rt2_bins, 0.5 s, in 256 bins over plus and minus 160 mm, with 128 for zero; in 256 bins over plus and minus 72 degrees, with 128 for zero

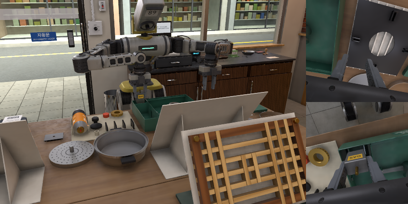R 309 -109 105, 0 0 -100, 0 100 0, 43. L 423 247 145, 0 0 -100, 1 100 0, 40. Base. Camera 1559 -443 564, -89 29 -36, 31 95 -1

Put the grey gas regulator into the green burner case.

0 128 128 119 128 128 128 173 128 128 128 128 128 128 163 128 128 128
